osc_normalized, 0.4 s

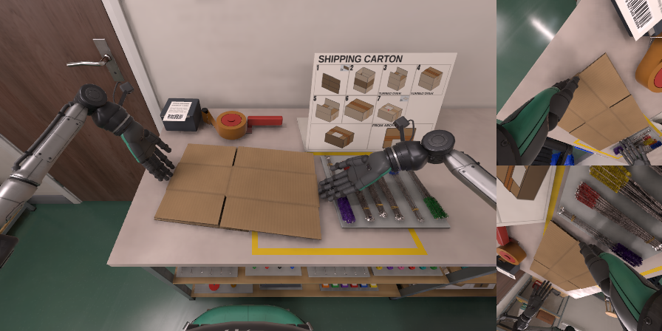R 458 -196 933, 13 99 2, 0 2 -100, 29, tips 55 104 74, 27 143 97, 4 152 104, -17 145 98, -40 121 88. L 509 189 926, -13 -95 -29, -4 -29 96, 30, tips 55 -104 74, 27 -144 97, 5 -155 100, -17 -145 97, -39 -121 88. Base. Head 0 45. Camera 117 0 1334, 64 0 -76, 0 -100 0

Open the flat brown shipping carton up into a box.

[0.005, 0.018, 0.008, 0.000, 0.000, 0.000, 0.37, 0.000, 0.000, 0.000, 0.000, 0.000, 0.000, 0.006, 0.000, -0.013, 0.000, 0.000, 0.000, 0.000, 0.000, 0.000, 0.000, 0.000, 0.000, 0.000, 0.000, 0.000, 0.38, 0.000, 0.000, 0.000, 0.000, 0.000, 0.000, 0.001, 0.008, 0.013, 0.000, 0.000, 0.000, 0.000, 0.000, 0.000, 0.000, 0.000, 0.000, 0.000, 0.000]
